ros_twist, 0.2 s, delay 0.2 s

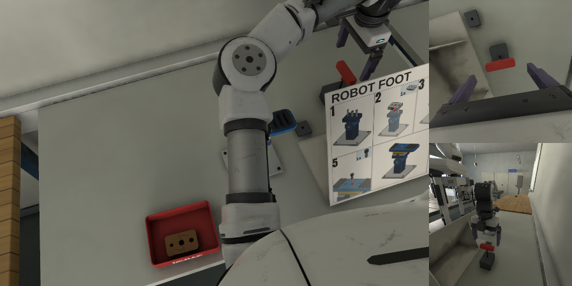R 555 -548 172, 0 -1 -100, 95 -32 0, 110. Base. Camera 246 33 785, 45 -23 -86, -57 -82 -8

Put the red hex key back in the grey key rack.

twist: {linear: {x: 0.001, y: 0.003, z: 0.095}, angular: {x: 0.00, y: 0.00, z: 0.00}}
gripper: {position: 0.110}
cmd_vel: {linear: {x: 0.000, y: 0.000}, angular: {z: 0.00}}
